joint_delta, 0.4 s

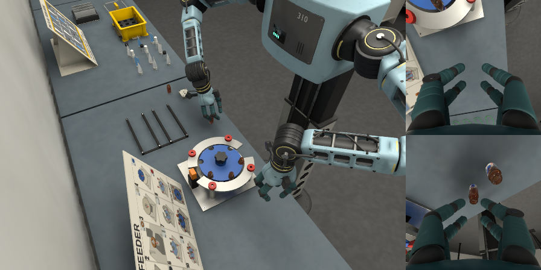R joints 49 61 -95 117 -108 59 11, 266 -174 908, -24 24 -94, -71 -70 0, 25, tips 18 -21 131, 19 20 131, -19 21 131, -19 -20 131. L joints 65 77 -86 128 72 -77 35, 352 280 1031, 0 0 -100, -95 31 0, 28, tips 19 22 131, 19 -22 132, -19 -22 131, -19 22 131. Torso joints 876. Base. Camera 718 538 1753, -31 -57 -76, -87 50 -2

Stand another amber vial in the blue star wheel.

R495495498489497493496501t500500500i500501500m500500501r500499500 L500500500500500500500501t500500500i500499500m500500500r500499500 B500500500
